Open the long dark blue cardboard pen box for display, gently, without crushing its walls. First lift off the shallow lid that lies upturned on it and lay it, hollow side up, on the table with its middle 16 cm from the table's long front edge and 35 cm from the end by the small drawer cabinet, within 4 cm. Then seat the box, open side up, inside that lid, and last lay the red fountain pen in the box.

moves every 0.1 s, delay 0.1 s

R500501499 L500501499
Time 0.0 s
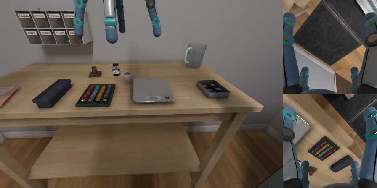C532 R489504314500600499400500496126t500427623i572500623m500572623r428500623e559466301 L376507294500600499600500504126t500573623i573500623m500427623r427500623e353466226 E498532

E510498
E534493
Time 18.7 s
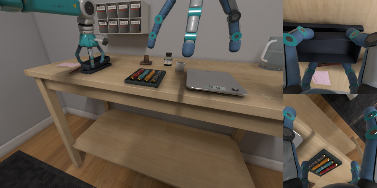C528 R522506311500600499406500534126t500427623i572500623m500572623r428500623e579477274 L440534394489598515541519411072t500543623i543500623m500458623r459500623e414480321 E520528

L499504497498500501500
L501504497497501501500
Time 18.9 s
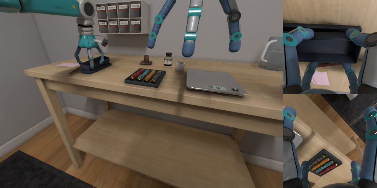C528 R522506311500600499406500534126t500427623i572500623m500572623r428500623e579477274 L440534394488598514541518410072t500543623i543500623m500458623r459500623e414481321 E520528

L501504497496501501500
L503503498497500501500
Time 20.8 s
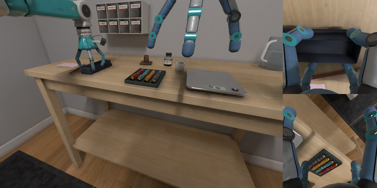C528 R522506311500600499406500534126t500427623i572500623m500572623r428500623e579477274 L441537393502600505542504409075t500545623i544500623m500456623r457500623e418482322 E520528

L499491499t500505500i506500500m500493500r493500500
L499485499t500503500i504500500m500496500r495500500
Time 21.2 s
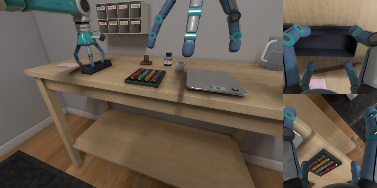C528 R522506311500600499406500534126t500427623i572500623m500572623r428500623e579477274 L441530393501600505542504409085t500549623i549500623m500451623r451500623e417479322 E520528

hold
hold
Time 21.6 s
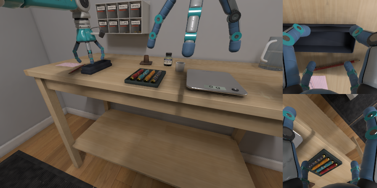C528 R522506311500600499406500534126t500427623i572500623m500572623r428500623e579477274 L442525393501600505542504409081t500547623i548500623m500452623r452500623e417477322 E520528

L522477491t500488500i488500500r512500500
L536486485t500488500i488500500m500512500r512500500
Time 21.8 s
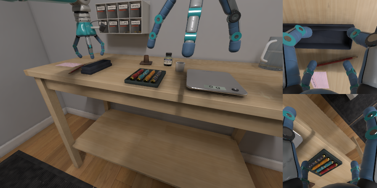C528 R522506311500600499406500534126t500427623i572500623m500572623r428500623e579477274 L448521391501600505542504409064t500538623i540500623m500461623r461500623e417475322 E520528

L544493483t500488500i488500500m500512500r512500500e509504501
L546499481t500488500i488500500m500512500r512500500e513506502
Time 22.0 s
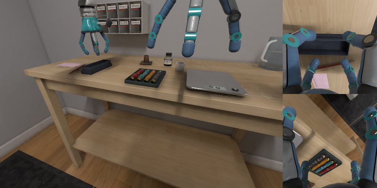C528 R522506311500600499406500534126t500427623i572500623m500572623r428500623e579477274 L455520388501600505542504409055t500534623i535500623m500465623r465500623e419475322 E520528

L546502481t500488500i488500500m500512500r512500500
L547502482t500489500i488500500m500513500r512500500
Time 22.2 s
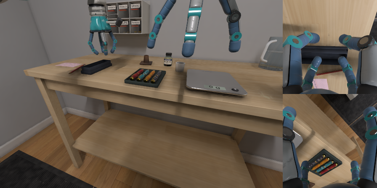C528 R522506311500600499406500534126t500427623i572500623m500572623r428500623e579477274 L468520383501600505542504409038t500524623i527500623m500473623r473500623e422476323 E520528

L547502482t500495500i495500500m500506500r507500500
L546502481500499499500t500496500i494500500m500506500r505500500
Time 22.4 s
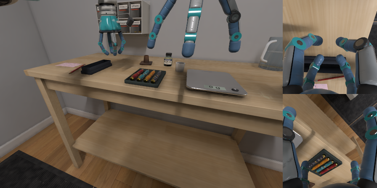C528 R522506311500600499406500534126t500427623i572500623m500572623r428500623e579477274 L478520379501600505542504409029t500520623i523500623m500478624r478500623e427476323 E520528

L545504481t500498499i497500499m500503499r502500499
L541506483t500494498i492500497m500508497r507500497
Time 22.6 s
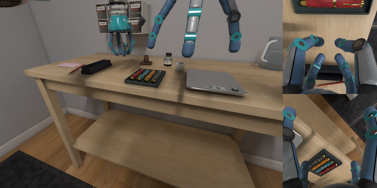C528 R522506311500600499406500534126t500427623i572500623m500572623r428500623e579477274 L486520376502600505542504410026t500519623i521500623m500480623r479500623e433477323 E520528

L532511487t500498499i498500499m500503499r502500499
L520515492t500496499i494500498m500506498r506500498
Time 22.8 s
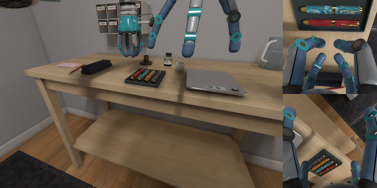C528 R522506311500600499406500534126t500427623i572500623m500572623r428500623e579477274 L493522373502600505542504409020t500516622i517500622m500483622r482500621e437477323 E520528

L509512496t500502501i501500501m500498501r499500501
Lt500499500i499500500m500502500r501500500
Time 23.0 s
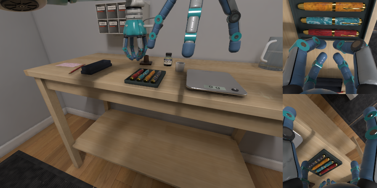C528 R522506311500600499406500534126t500427623i572500623m500572623r428500623e579477274 L496524372502600505542504410018t500516622i516500621m500485622r484500621e439479323 E520528

Lt500502501i502500502m500497502r498500502
Lm500498501
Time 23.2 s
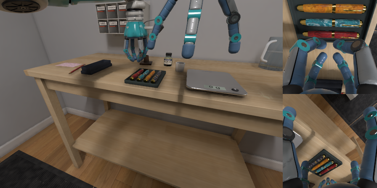C528 R522506311500600499406500534126t500427623i572500623m500572623r428500623e579477274 L496525372502600505542504410019t500516622i517500622m500484622r483500622e439479323 E520528

Lt500502501
hold
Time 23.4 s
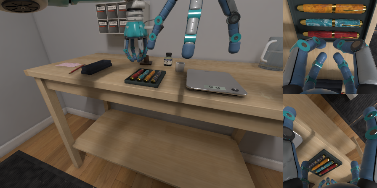C528 R522506311500600499406500534126t500427623i572500623m500572623r428500623e579477274 L496524372502600505542504410022t500518623i518500623m500482623r482500623e439479323 E520528

L500501499
L500500499
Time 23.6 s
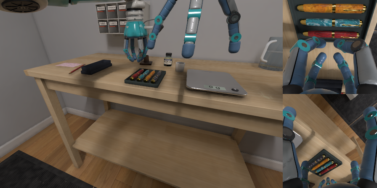C528 R522506311500600499406500534126t500427623i572500623m500572623r428500623e579477274 L496524372502600505542504409023t500518623i518500623m500482623r482500623e439479323 E520528

hold
hold
L500511499
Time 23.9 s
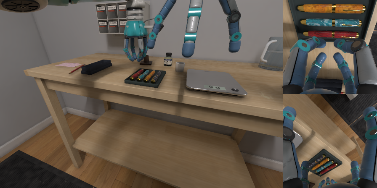C528 R522506311500600499406500534126t500427623i572500623m500572623r428500623e579477274 L496524372502600505542504409023t500518623i518500623m500482623r482500623e439479323 E520528

L500522499
L500528499
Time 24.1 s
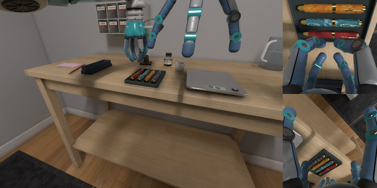C528 R522506311500600499406500534126t500427623i572500623m500572623r428500623e579477274 L496528372502600505542504410023t500518623i518500623m500482623r482500623e439481323 E520528

L500527499500501500500
L500522499
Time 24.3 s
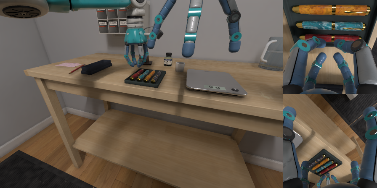C528 R522506311500600499406500534126t500427623i572500623m500572623r428500623e579477274 L496532372502600505542504409023t500518623i518500623m500482623r482500623e439483322 E520528

L500515499
L499508500
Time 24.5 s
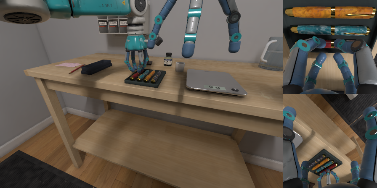C528 R522506311500600499406500534126t500427623i572500623m500572623r428500623e579477274 L496536372502600505541504409023t500518623i518500623m500482623r482500623e440485322 E520528

L499509499
hold
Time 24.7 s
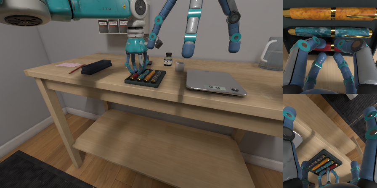C528 R522506311500600499406500534126t500427623i572500623m500572623r428500623e579477274 L496538372502600505542504409023t500518623i518500623m500482623r482500623e440485322 E520528

hold
hold
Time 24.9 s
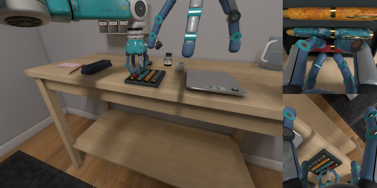C528 R522506311500600499406500534126t500427623i572500623m500572623r428500623e579477274 L496538372502600505542504409023t500518623i518500623m500482623r482500623e440486322 E520528

hold
Lt500495500i495500500m500504500r504500500
Lm500505500
Lt500499500i494500500r505500500
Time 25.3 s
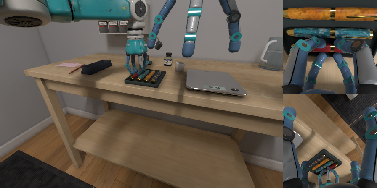C528 R522506311500600499406500534126t500427623i572500623m500572623r428500623e579477274 L496538372502600505542504409019t500516624i516500624m500484623r483500624e440486322 E520528

Li494500500m500505500r500500499
Lt500496498i495500498m500504498r505500498
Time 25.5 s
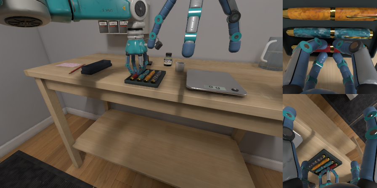C528 R522506311500600499406500534126t500427623i572500623m500572623r428500623e579477274 L496538372502600505542504409019t500517624i515500624m500485624r484500624e439486322 E520528

Lt500491496i490500494m500509495r509500495
Lt500489496i487500492m500513493r513500494
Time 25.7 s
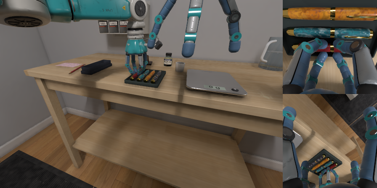C528 R522506311500600499406500534126t500427623i572500623m500572623r428500623e579477274 L496538372502600505542504409017t500515623i515500624m500485624r484500623e439486322 E520528

Lt500490496
hold
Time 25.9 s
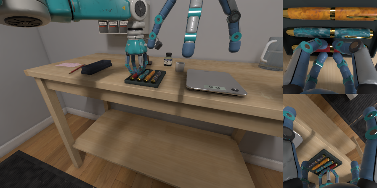C528 R522506311500600499406500534126t500427623i572500623m500572623r428500623e579477274 L496538372502600505542504409017t500515623i515500624m500485624r484500623e439486322 E520528

hold
L500499500
L500494500
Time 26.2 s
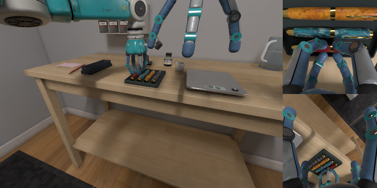C528 R522506311500600499406500534126t500427623i572500623m500572623r428500623e579477274 L496538372502600505542504409017t500515623i515500624m500485624r484500623e440485322 E520528

L500484499
L499474499
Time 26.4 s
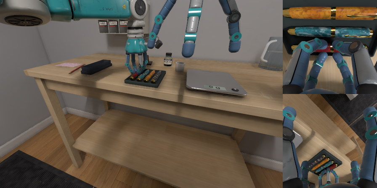C528 R522506311500600499406500534126t500427623i572500623m500572623r428500623e579477274 L496535372502600505542504409017t500515623i515500624m500485624r484500624e439484322 E520528

L488470505501500500500
L475470512503500499500
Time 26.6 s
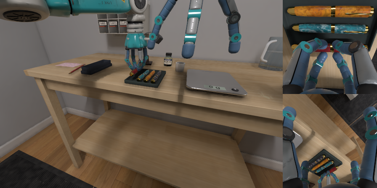C528 R522506311500600499406500534126t500427623i572500623m500572623r428500623e579477274 L495530373502600505542504409017t500515623i515500624m500485624r484500624e438480323 E520528

L462479518503500499500e473491501
L454490522503500499500e472498500
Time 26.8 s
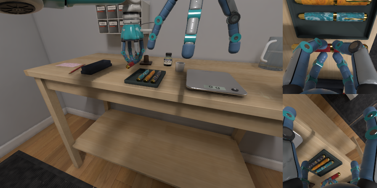C528 R522506311500600499406500534126t500427623i572500623m500572623r428500623e579477274 L489524376503600508542506409017t500515623i515500624m500485624r484500624e432478323 E520528

L451498524503500499500
L451502524503500499500
